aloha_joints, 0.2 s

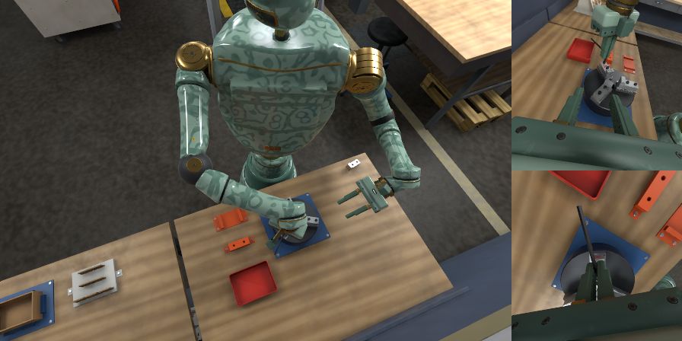R joints 79 0 -99 74 107 -93 -53, 434 55 135, 0 0 -100, -39 -92 0, 4. L joints -12 31 17 120 114 -90 148, 357 251 196, 38 -78 -49, -90 -43 -1, 42. Torso joints 430. Base. Camera 649 -25 1029, -45 -4 -89, -6 100 -1
[-0.217, 0.549, 0.292, 2.102, 1.997, -1.577, 2.576, 0.38, 1.385, -0.004, -1.732, 1.296, 1.860, -1.617, -0.917, 0.04, 0.430, 0.000, 0.000, 0.000]

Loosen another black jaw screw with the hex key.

[-0.218, 0.549, 0.293, 2.102, 1.997, -1.577, 2.576, 0.38, 1.353, -0.015, -1.688, 1.274, 1.840, -1.661, -1.331, 0.00, 0.430, 0.000, 0.000, 0.000]
